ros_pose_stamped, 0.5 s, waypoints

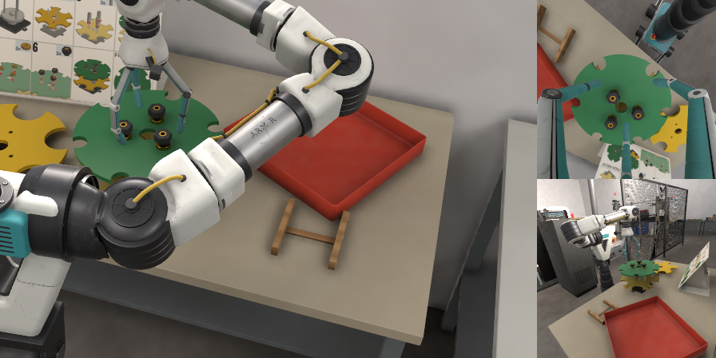R 414 -115 253, -1 0 -100, 0 100 0, 112, tips 0 -61 200, 55 31 200, -55 31 200. Base. Camera -632 -438 1140, 73 6 -68, 14 -99 7
pose: {position: {x: 0.4141, y: -0.1152, z: 0.2526}, orientation: {x: 0.000, y: -1.000, z: -0.001, w: 0.003}}
gripper: {position: 0.1120}
thumb: {thumb_x: 0.0000, thumb_y: -0.0612, thumb_z: 0.1998}
index: {index_x: 0.0547, index_y: 0.0312, index_z: 0.1998}
middle: {middle_x: -0.0547, middle_y: 0.0312, middle_z: 0.1998}
base: {forward: 0.0000, left: 0.0000, turn_left: 0.000}

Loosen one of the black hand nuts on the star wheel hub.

pose: {position: {x: 0.4777, y: -0.0976, z: 0.2519}, orientation: {x: 0.000, y: -1.000, z: 0.000, w: 0.000}}
gripper: {position: 0.0995}
thumb: {thumb_x: 0.0000, thumb_y: -0.0567, thumb_z: 0.1993}
index: {index_x: 0.0486, index_y: 0.0278, index_z: 0.1990}
middle: {middle_x: -0.0485, middle_y: 0.0278, middle_z: 0.1990}
base: {forward: 0.0001, left: 0.0001, turn_left: 0.000}
